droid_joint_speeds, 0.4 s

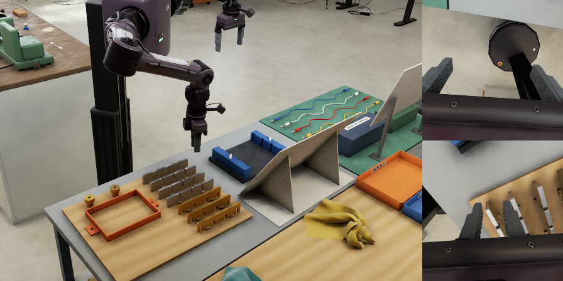R joints 105 68 -126 124 -68 -7 -70, 358 -285 109, 0 1 -100, 54 -84 -1, 28. L joints 142 22 -111 114 -70 44 150, 386 48 378, 0 1 -100, -51 -86 0, 110. Torso joints 837. Base. Camera 722 -1591 962, -20 83 -52, 97 26 5

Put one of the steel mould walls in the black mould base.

[0.08, 0.92, -0.12, 0.26, -0.19, -0.29, -1.24, 0.75, -0.02, 0.00, -0.01, 0.01, 0.01, -0.02, 0.00, 0.00, 0.009, 0.000, 0.000, 0.000]
